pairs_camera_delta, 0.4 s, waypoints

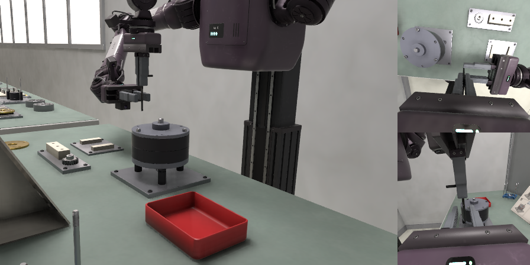R -156 -93 937, 66 19 -73, -75 12 -65, 28. L -149 -135 920, -3 98 22, -65 -18 73, 5. Base. Camera 293, 4 -97 -22

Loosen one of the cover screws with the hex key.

R: position x=-23 y=-10 z=+15 rotation rx=+4.8 ry=-0.7 rz=+4.4 | L: position x=+21 y=+2 z=-31 rotation rx=+0.3 ry=-0.1 rz=+0.3 grip=-5 | base forward=+0 left=+0 turn_left=+0.0
